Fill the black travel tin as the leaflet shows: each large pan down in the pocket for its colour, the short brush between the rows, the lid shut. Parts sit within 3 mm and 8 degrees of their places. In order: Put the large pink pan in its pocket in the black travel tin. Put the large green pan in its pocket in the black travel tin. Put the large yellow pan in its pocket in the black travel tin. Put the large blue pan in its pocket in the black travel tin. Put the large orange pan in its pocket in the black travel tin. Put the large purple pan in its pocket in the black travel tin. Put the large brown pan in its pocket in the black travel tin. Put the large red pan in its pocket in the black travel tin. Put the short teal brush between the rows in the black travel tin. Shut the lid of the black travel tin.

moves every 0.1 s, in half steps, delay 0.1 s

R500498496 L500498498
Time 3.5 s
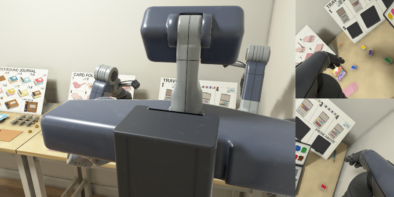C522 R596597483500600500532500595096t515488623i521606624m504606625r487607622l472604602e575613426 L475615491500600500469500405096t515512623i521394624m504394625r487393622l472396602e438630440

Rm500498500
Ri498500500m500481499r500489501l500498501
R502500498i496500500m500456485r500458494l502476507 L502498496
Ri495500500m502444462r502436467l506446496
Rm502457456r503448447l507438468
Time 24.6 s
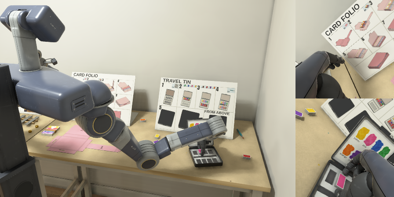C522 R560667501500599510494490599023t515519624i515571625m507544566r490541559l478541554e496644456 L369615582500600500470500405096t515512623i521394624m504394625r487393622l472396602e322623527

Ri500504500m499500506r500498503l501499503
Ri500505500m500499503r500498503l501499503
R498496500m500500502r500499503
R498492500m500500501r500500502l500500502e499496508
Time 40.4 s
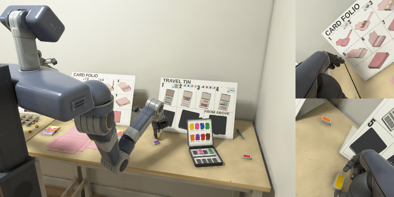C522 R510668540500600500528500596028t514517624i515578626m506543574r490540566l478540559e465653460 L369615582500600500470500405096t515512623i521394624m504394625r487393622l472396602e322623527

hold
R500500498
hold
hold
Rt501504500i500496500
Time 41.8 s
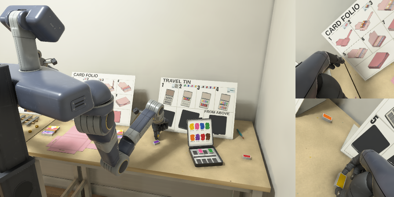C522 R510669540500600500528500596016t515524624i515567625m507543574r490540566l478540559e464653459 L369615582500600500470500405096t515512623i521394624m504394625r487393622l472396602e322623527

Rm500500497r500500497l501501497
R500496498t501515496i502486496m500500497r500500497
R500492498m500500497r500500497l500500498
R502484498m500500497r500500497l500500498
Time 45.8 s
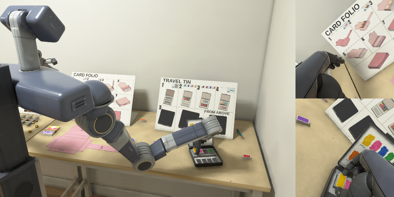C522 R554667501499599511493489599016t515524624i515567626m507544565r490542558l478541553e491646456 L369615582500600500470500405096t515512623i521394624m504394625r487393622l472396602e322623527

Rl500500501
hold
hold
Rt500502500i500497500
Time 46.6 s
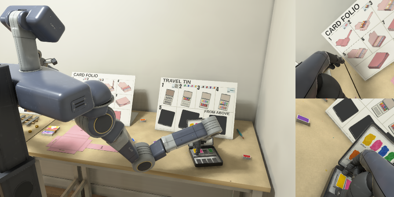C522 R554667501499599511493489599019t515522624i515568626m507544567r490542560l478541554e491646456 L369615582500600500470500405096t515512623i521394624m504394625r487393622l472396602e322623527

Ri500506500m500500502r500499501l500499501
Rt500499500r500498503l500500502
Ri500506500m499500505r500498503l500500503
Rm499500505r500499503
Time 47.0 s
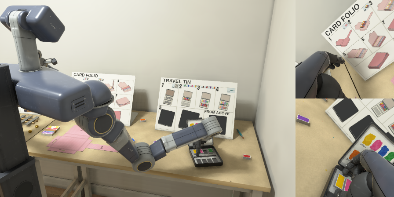C522 R554667501499599511493489599023t515519624i515571625m507544569r490540562l478540555e491646456 L369615582500600500470500405096t515512623i521394624m504394625r487393622l472396602e322623527

Ri499506500r500500502
Rm500500502r500500502l500500501
R498494500m500500502r500500502l500500501
R500488498m500500501
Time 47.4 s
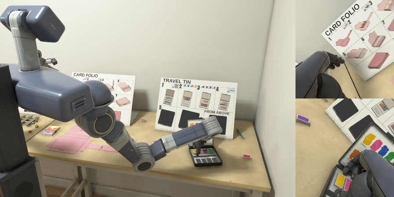C522 R554667501499599511493489599024t515519624i515574625m506544573r490540564l478540557e491646456 L369615582500600500470500405096t515512623i521394624m504394625r487393622l472396602e322623527

R500480498i500503500
R492472497498498500500i500501500l501499502
R474464497498494502500i500498500
R450464500498488502500i500497500l501499501
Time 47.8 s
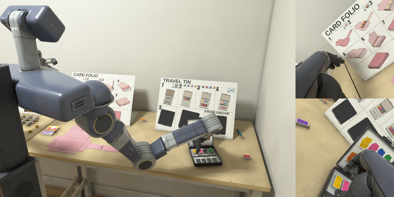C522 R553662501499600510492490599026t515519624i515577625m506544574r490540566l478540559e492645457 L369615582500600500470500405096t515512623i521394624m504394625r487393622l472396602e322623527

R421476504496484503500
R402488512494486503500
R391498519496488503500
R388504526496490501500
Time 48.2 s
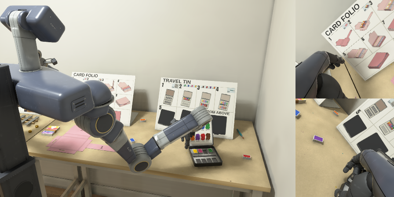C522 R535658503497600506482493598025t515519624i515575625m506544574r490540566l479539559e482650456 L369615582500600500470500405096t515512623i521394624m504394625r487393622l472396602e322623527

R391504533496490501500
R396502539498492502500
R402504546498492500500
R403502550498490498500
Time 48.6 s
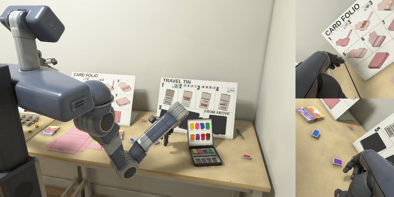C522 R511659511496600503475496597025t515519624i515575625m506544574r490540566l479539559e471655453 L369615582500600500470500405096t515512623i521394624m504394625r487393622l472396602e322623527

R405500553498488498500e465504504
R409498553498488498500
R413498554498486498500
R426502547498486498500
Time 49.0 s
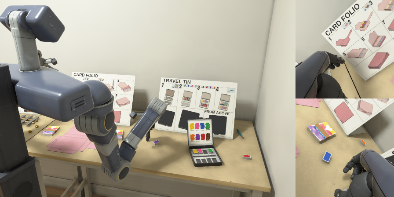C522 R490659523498600501467499594025t515519624i515575625m506544574r490540566l479539559e465656454 L369615582500600500470500405096t515512623i521394624m504394625r487393622l472396602e322623527

R441508537500488498500
R459512523500490498500
R476514511500494498500
R492512503
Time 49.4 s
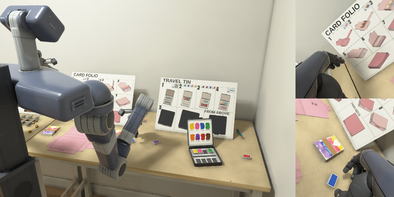C522 R478661531500600500459500591025t515519624i515575625m506544574r490540566l479539559e463656455 L369615582500600500470500405096t515512623i521394624m504394625r487393622l472396602e322623527

hold
hold
hold
hold
hold
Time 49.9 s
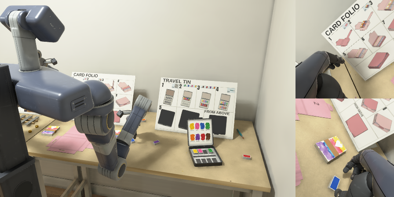C522 R477662531501600500458500591025t515519624i515575625m506544574r490540566l479539559e462656454 L369615582500600500470500405096t515512623i521394624m504394625r487393622l472396602e322623527

hold
R502498496
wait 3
R499510496t500497500i500502500
R497520494
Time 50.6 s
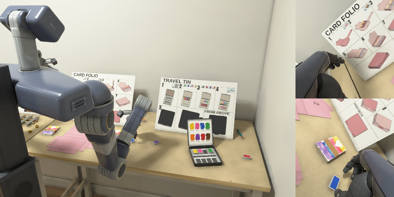C522 R478662531501600500458500591025t515519624i515575625m506544574r490540566l479539559e462656454 L369615582500600500470500405096t515512623i521394624m504394625r487393622l472396602e322623527

R499526494
R500526496
R500522498
R500514498
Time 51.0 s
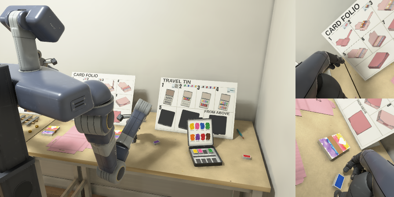C522 R477668530501600500458500591028t515517624i515577625m506544574r490540566l479539559e461657450 L369615582500600500470500405096t515512623i521394624m504394625r487393622l472396602e322623527

hold
R500502496
hold
hold
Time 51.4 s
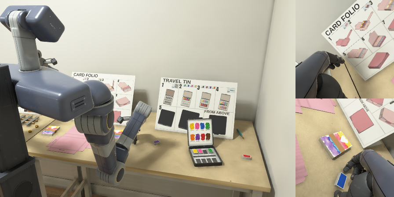C522 R477670530501600500458500591028t515517624i515577625m506544574r490540566l479539559e461658450 L369615582500600500470500405096t515512623i521394624m504394625r487393622l472396602e322623527

R500498498t500505500i500496500
Ri500495500
Rt500505500i500495500
Rt500505500i500495500
Ri500495500
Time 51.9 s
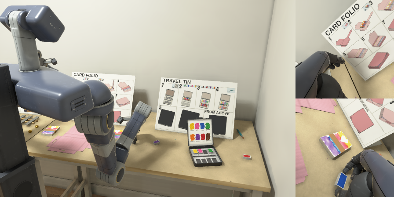C522 R477670530501600500458500591021t515522624i515572625m506544574r490540566l479539559e461658450 L369615582500600500470500405096t515512623i521394624m504394625r487393622l472396602e322623527

Rt500504500i500495500
Rt500504499i500495499
Rt501510498i501490498m500500497r500501498l500500498
Rt501515496i502485496r500500497
R500496498t501514496i502486496m500500497l501500497
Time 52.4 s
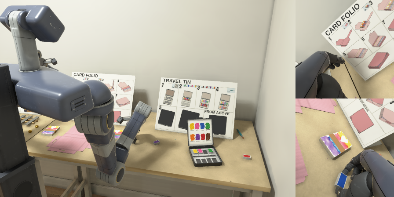C522 R477670530501600500458500591015t515525624i515568625m506544572r490540565l479539558e461658450 L369615582500600500470500405096t515512623i521394624m504394625r487393622l472396602e322623527

R500492498t501514497m500500497r500500497
R500486498t501513497m500500497r500500497l501501498
R502478496m500500497l500500498
R510470485t501513497i501488497m500500497r500500497l500500498
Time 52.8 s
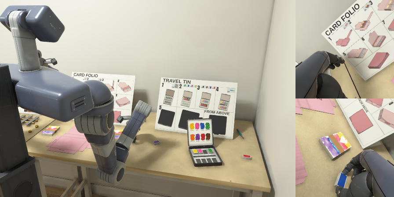C522 R477667530501600500458500591015t515526624i515567625m506544569r490540561l479540556e462657451 L369615582500600500470500405096t515512623i521394624m504394625r487393622l472396602e322623527

R522468470502502500500t501512497m500500497l500500498
R542472451504502500500
R559476435504504502500t501511498i501489498m500500497r500501498l500501498
R571478432504504502500i502490498
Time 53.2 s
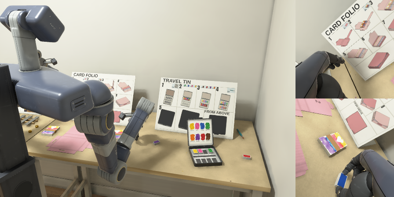C522 R484661522501600502460498591015t515526624i515567625m506544565r490540559l479540553e464658450 L369615582500600500470500405096t515512623i521394624m504394625r487393622l472396602e322623527

R579480435504506502500t501510498m500501498l500501498
R586484442504506502500t501509498i502491498r499501499
R593484449502506502500t501507498i501493498l500501499e534486522
R598484456502508502500t500506499i500494499m500500501r499502500e542478531
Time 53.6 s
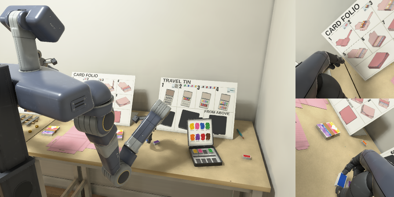C522 R502657509499600505464494593016t515526624i516568626m506545563r490541557l478541551e470656451 L369615582500600500470500405096t515512623i521394624m504394625r487393622l472396602e322623527

R601484464502510502500t500505499i500495499m500500502l500500501
R604486471502512502500t501508498i501492498r500501501
R603490479502512502500
R603494485502512500500m500500499r500500499
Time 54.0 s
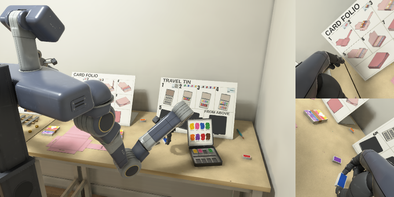C522 R525654502497600507472492596016t515525624i515568625m506545565r490542558l478541552e482650457 L369615582500600500470500405096t515512623i521394624m504394625r487393622l472396602e322623527

R604498489502514498500t501510498i501490498
R604506493502516498500t501513497i501487497l500500499
R599512498502516498500t501514497i501486497
R591518499502514498500i502487497r500501499
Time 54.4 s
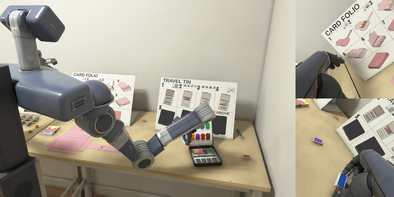C522 R548655501497600509482490598015t515526624i515567625m506544564r490542557l478541552e495642458 L369615582500600500470500405096t515512623i521394624m504394625r487393622l472396602e322623527

R581524498502512498500t501512498i502488497m500501499
R563530498500510496500t501510498i502490497
R544532499500508496500t500507499i501492498
R526528501502506498500t500506499i501494499m500499501r500500501
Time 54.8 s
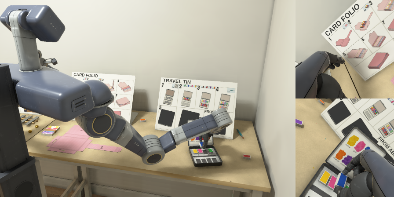C522 R564661501499599510490490599016t515525624i515567625m506545563r490543556l478541551e502638457 L369615582500600500470500405096t515512623i521394624m504394625r487393622l472396602e322623527

R510520499m500499502r500499502l501500501
R502510500i501495499m500499503l501500502
R498504500500500498500t500505499r500499502l501499502
R498500500i500496499m500500503r500499502l501499502
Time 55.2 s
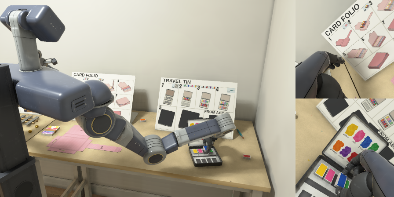C522 R567664501499599511492489599016t515525624i515568626m506544565r490542558l478541552e502638456 L369615582500600500470500405096t515512623i521394624m504394625r487393622l472396602e322623527

Rt501504499r500499502
Rt501505499i500495499m500500502l500500502
Rt501506499i501493499l500500501
Rt500508498i501492498m500500499r500500499l500500499
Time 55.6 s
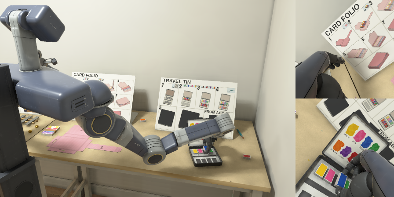C522 R566664501500599511492489599016t515525624i515568626m506544567r490541560l479540555e502638456 L369615582500600500470500405096t515512623i521394624m504394625r487393622l472396602e322623527

R498498500m500500498r500501498l500501498
hold
Ri501492498m500500498r500501498
Rt501511498i501489498l500500499
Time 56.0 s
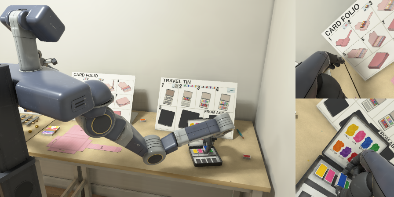C522 R566664502500599511492489599016t515525624i515568625m506544565r490542558l478541553e502638457 L369615582500600500470500405096t515512623i521394624m504394625r487393622l472396602e322623527

Rt501512497i501488497m500501498r500501498
R498502500500502500500l500501499
R498506502500506500500t501511498i502489497
R498510502500506500500t501509498i502490498m500500499l501501499
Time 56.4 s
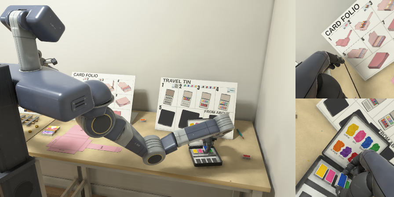C522 R566665502500599511494489599016t515526624i515568625m506545564r490543557l478542552e501639457 L369615582500600500470500405096t515512623i521394624m504394625r487393622l472396602e322623527

R498510500500504500500i502491498
R498508500t501508498i501492498
R498506500
Rm500500501l500499500
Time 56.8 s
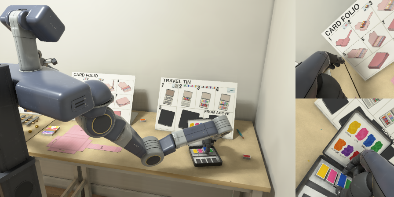C522 R566667502500599511496489599016t515525624i515568625m506545563r490543556l478542551e500640456 L369615582500600500470500405096t515512623i521394624m504394625r487393622l472396602e322623527

Rt501510498i501491498
Rt501512498i501490498
Ri501489498m500500499
hold
Rt501509498i502490497l500501500
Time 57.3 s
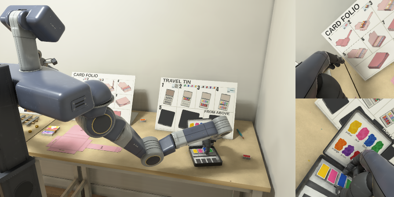C522 R566667502500599511495489599015t515526624i515568626m506545563r490543556l478541551e500640456 L369615582500600500470500405096t515512623i521394624m504394625r487393622l472396602e322623527

Rt500507499i501492498
Rt500504499i501495499m500500502r500499501l501500501
R500500496502498500500i500496499m500499504r500499502l501499502
Rm500499504r500499503l501498503
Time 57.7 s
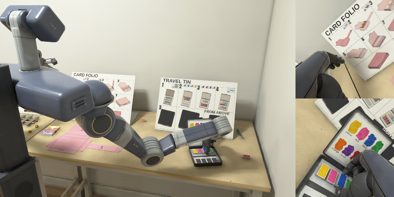C522 R566667502500599511495489599016t515525625i515568625m506545564r490543557l478542552e500640456 L369615582500600500470500405096t515512623i521394624m504394625r487393622l472396602e322623527

Rt501504499m500499504r500499503
R498498498t500506499i501493499
Rt501509498i502490498m500501500r499500500
Rt501511498i502488498m500501498r499501498l500501498
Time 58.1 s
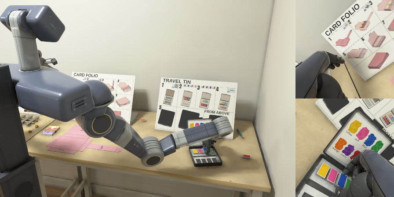C522 R566667502500599512495488599016t515525624i515568625m506543568r490541560l479540554e500640456 L369615582500600500470500405096t515512623i521394624m504394625r487393622l472396602e322623527

Rt500506499i500495499m500500499r500500499l500500499
Rt500499500i499501500m500499501r501500501l500500501
Rt500498500i499502500l500499501
Rt500497500i500503500r500500501
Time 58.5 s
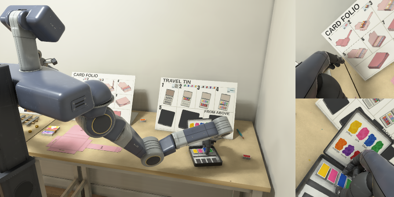C522 R566667502500599512495488599017t515524624i515569626m507543567r490542560l478540554e500640456 L369615582500600500470500405096t515512623i521394624m504394625r487393622l472396602e322623527

Rt500496500i500504500
Rt500496500i500504500
Rm500500502r500500502l501500502
Rm500500504
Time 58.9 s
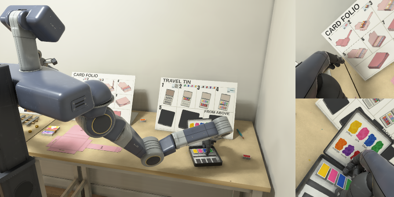C522 R566667502500599512495488599022t515520624i515572626m507543568r490542560l478540554e500640456 L369615582500600500470500405096t515512623i521394624m504394625r487393622l472396602e322623527

Ri500503500
Rr500499502l500500502
R500496498
R500492498i500503500
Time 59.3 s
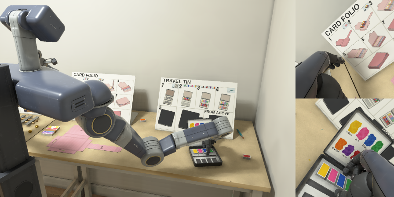C522 R566667502500599512495488599024t515519624i515573625m507543571r490541563l479540557e500640456 L369615582500600500470500405096t515512623i521394624m504394625r487393622l472396602e322623527

R498488498
R498482498i500501500
R490470497498502502500i500499500m500500501r500500501l500500501
R476460495498508502500m500500502r500500502
